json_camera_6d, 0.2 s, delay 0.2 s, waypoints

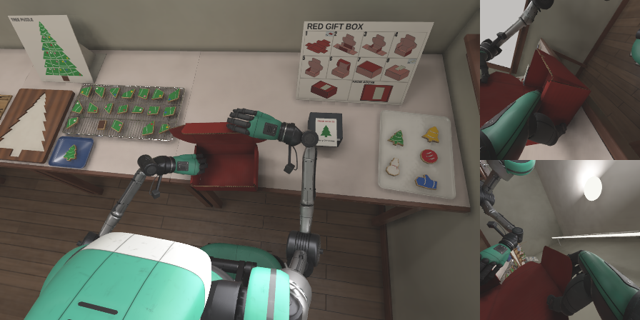R -5 -107 829, -67 -25 70, -71 -9 -70, 52, tips 17 15 124, 20 82 125, 4 81 125, -13 82 122, -27 84 109. L -165 28 1035, 20 -7 98, -98 -9 20, 3, tips 14 -40 123, 20 -59 124, 3 -58 125, -13 -57 121, -27 -58 109. Base. Camera 1764, -12 -37 -92
{"right": {"position": [-0.005, -0.107, 0.829], "rotation": [-0.236, 0.965, 0.117, -0.706, -0.088, -0.703], "gripper": 0.052, "thumb": [0.017, 0.015, 0.124], "index": [0.020, 0.082, 0.125], "middle": [0.004, 0.081, 0.125], "ring": [-0.013, 0.082, 0.122], "little": [-0.027, 0.084, 0.109]}, "left": {"position": [-0.165, 0.028, 1.035], "rotation": [-0.073, 0.994, 0.085, -0.976, -0.089, 0.198], "gripper": 0.003, "thumb": [0.014, -0.040, 0.123], "index": [0.020, -0.059, 0.124], "middle": [0.003, -0.058, 0.125], "ring": [-0.013, -0.057, 0.121], "little": [-0.027, -0.058, 0.109]}, "base": [0.000, 0.000, 0.000]}

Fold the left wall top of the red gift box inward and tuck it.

{"right": {"position": [-0.006, -0.105, 0.833], "rotation": [-0.202, 0.947, 0.251, -0.750, 0.015, -0.661], "gripper": 0.056, "thumb": [0.001, 0.010, 0.122], "index": [0.022, 0.082, 0.125], "middle": [0.004, 0.082, 0.125], "ring": [-0.013, 0.082, 0.122], "little": [-0.027, 0.084, 0.109]}, "left": {"position": [-0.165, 0.033, 1.043], "rotation": [-0.077, 0.993, 0.084, -0.973, -0.093, 0.209], "gripper": 0.000, "thumb": [0.019, -0.065, 0.111], "index": [0.020, -0.047, 0.120], "middle": [0.004, -0.051, 0.122], "ring": [-0.012, -0.054, 0.119], "little": [-0.027, -0.059, 0.109]}, "base": [0.000, 0.000, 0.000]}
